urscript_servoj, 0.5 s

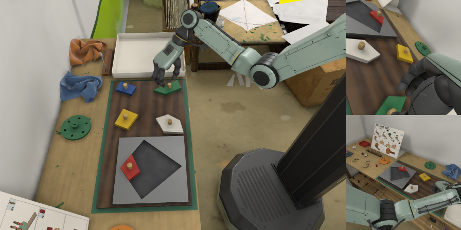R joints 58 27 77 36 -94 -71, 487 -417 85, 1 0 -100, 95 32 1, 42, tips 20 25 148, 31 87 150, 8 87 149, -13 48 80. Torso joints 655. Camera 695 332 876, -17 -57 -80, -96 29 0
servoj([1.0138, 0.4742, 1.3478, 0.6344, -1.6325, -1.2388])
rq_move(161)
set_thumb([0.020, 0.025, 0.148])
set_index([0.031, 0.087, 0.150])
set_middle([0.008, 0.087, 0.149])
set_ring([-0.013, 0.048, 0.080])
set_torso([0.655])

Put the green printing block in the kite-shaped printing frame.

servoj([1.0366, 0.5127, 1.2445, 0.6426, -1.6394, -1.3561])
